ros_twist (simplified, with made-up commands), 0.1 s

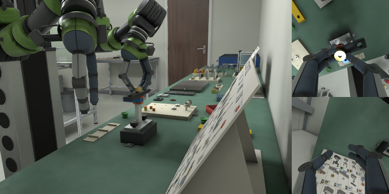R 443 -349 212, 0 0 -100, -50 87 0, 38, tips 0 -28 145, 12 27 147, -12 27 147. L 391 -18 175, 2 4 -100, -53 -85 -4, 21, tips 0 21 144, 12 -18 146, -12 -18 145. Base. Camera 711 -693 313, -39 89 -23, 92 39 -3

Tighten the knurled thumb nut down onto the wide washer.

right_twist: {linear: {x: 0.000, y: 0.000, z: 0.000}, angular: {x: 0.00, y: 0.00, z: 0.00}}
right_gripper: {position: 0.038}
right_thumb: {thumb_x: 0.000, thumb_y: 0.000, thumb_z: 0.000}
right_index: {index_x: 0.000, index_y: 0.000, index_z: 0.000}
right_middle: {middle_x: 0.000, middle_y: 0.000, middle_z: 0.000}
left_twist: {linear: {x: 0.004, y: 0.002, z: -0.002}, angular: {x: -0.02, y: -0.02, z: 1.93}}
left_gripper: {position: 0.026}
left_thumb: {thumb_x: 0.000, thumb_y: 0.016, thumb_z: 0.002}
left_index: {index_x: 0.000, index_y: -0.015, index_z: 0.002}
left_middle: {middle_x: 0.000, middle_y: -0.016, middle_z: 0.002}
cmd_vel: {linear: {x: 0.000, y: 0.000}, angular: {z: 0.00}}
